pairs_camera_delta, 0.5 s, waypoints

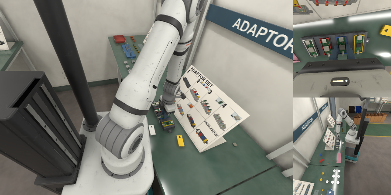R 108 106 808, -7 70 71, 32 68 -65, 25. Base. Camera 1480, 7 -71 -70

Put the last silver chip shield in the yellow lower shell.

position x=+43 y=+19 z=-66 rotation rx=-0.1 ry=-0.7 rz=-0.5 grip=+34 | base forward=+0 left=+0 turn_left=+0.0
